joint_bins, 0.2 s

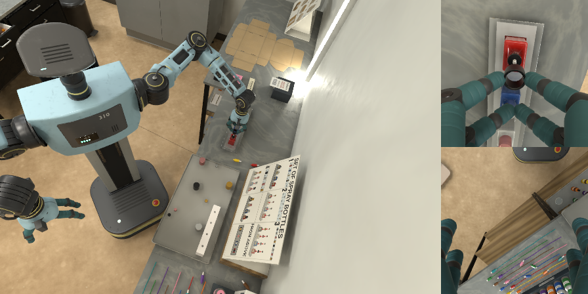R joints -20 131 45 122 132 -85 -38, 357 -202 399, 0 0 -100, 0 100 0, 112, tips 19 -66 131, 19 66 131, -19 66 131, -19 -66 131. L joints 85 127 -109 108 -94 68 -153, 184 588 117, 0 0 -100, -70 -71 0, 17, tips 19 16 131, 19 -16 131, -19 -7 128, -19 7 128. Torso joints 725. Base. Camera 711 15 1198, -37 35 -86, 51 85 13

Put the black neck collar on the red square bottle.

128 128 128 128 128 128 128 255 128 128 128 128 128 128 128 128 128 128 128 128 128 125 125 129 126 125 132 4 128 128 128 128 128 128 128 128 128 128 128 128 128 128 128 128
